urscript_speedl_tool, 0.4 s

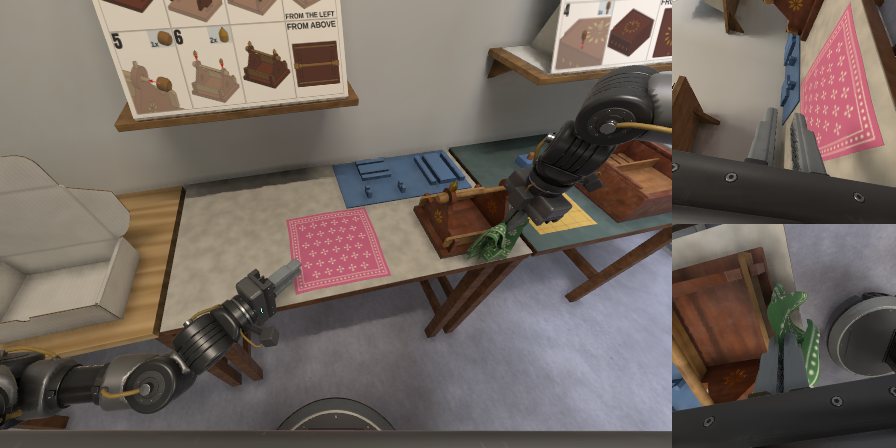R 388 464 389, -2 100 7, 23 7 -97, 3. L -88 501 296, 65 11 75, -7 99 -8, 16. Base. Head 0 50. Camera 599, 0 77 64, 100 0 0

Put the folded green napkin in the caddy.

speedl(in_tool([-0.001, -0.066, 0.041, 0.21, 0.01, 0.00]), a=5) # right
rq_move(245) # right
speedl(in_tool([0.000, 0.000, 0.000, 0.00, 0.00, 0.00]), a=5) # left
rq_move(219) # left
set_base([0.000, 0.000, 0.000])
set_head([0.00, 0.00])
